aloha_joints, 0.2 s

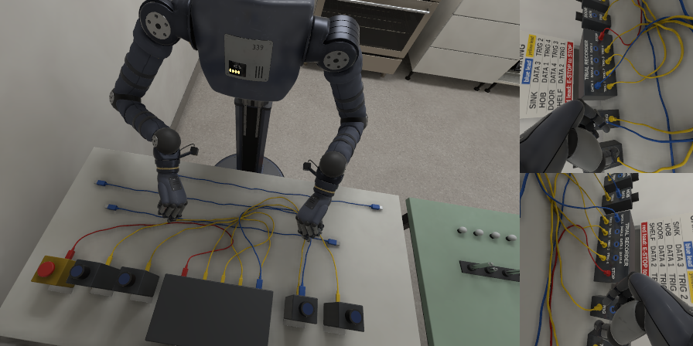R joints 10 37 -37 128 3 -69 -11, 480 -178 123, 48 -41 -77, 64 77 -1, 15, tips 15 26 124, 15 68 126, 6 44 74, -10 40 66, -21 39 59. L joints -9 30 -6 129 17 -62 -38, 469 268 123, 49 41 -77, -65 76 -1, 14, tips 15 -26 124, 15 -68 126, 7 -43 74, -10 -40 66, -21 -39 60. Torso joints 816. Base. Camera 698 86 850, -49 -1 -87, -14 99 7
[-0.161, 0.519, -0.101, 2.257, 0.297, -1.076, -0.658, 0.15, 0.015, -0.026, 0.124, 0.015, -0.068, 0.126, 0.007, -0.043, 0.074, -0.010, -0.040, 0.066, -0.021, -0.039, 0.060, 0.178, 0.645, -0.647, 2.232, 0.053, -1.208, -0.191, 0.16, 0.015, 0.026, 0.124, 0.015, 0.068, 0.126, 0.006, 0.044, 0.074, -0.010, 0.040, 0.066, -0.021, 0.039, 0.059, 0.816, 0.000, 0.000, 0.000]

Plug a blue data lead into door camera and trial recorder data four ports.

[-0.218, 0.413, -0.107, 2.302, 0.098, -1.134, -0.576, 0.15, 0.015, -0.026, 0.124, 0.015, -0.068, 0.125, 0.006, -0.043, 0.074, -0.010, -0.040, 0.066, -0.021, -0.039, 0.060, 0.056, 0.713, -0.560, 2.275, -0.021, -1.218, -0.084, 0.15, 0.015, 0.025, 0.124, 0.015, 0.068, 0.126, 0.006, 0.044, 0.074, -0.010, 0.040, 0.066, -0.021, 0.040, 0.059, 0.817, 0.000, 0.000, 0.000]
